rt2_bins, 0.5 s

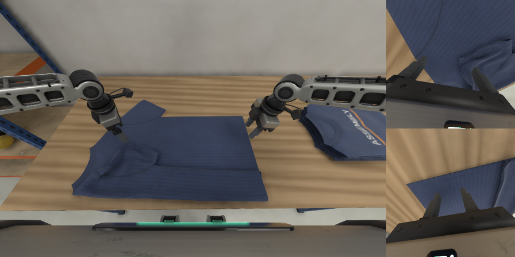R 418 -228 877, 2 16 -99, -100 0 -2, 47. L 417 283 890, 6 3 -100, -86 -50 -7, 110. Base. Head 0 54. Camera 113 0 1312, 58 0 -81, 0 -100 0

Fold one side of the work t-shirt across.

0 178 128 133 97 132 127 172 143 130 145 128 128 128 1 128 128 128 128 128
